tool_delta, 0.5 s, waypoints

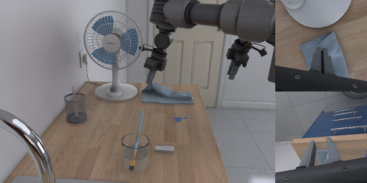R 402 363 1071, -11 96 25, -9 24 -97, 26. L 56 424 1153, -28 96 10, 60 9 80, 3. Camera 507, 0 38 92, 100 0 0

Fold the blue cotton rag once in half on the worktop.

R500500500500500500500 L481467541502498498499
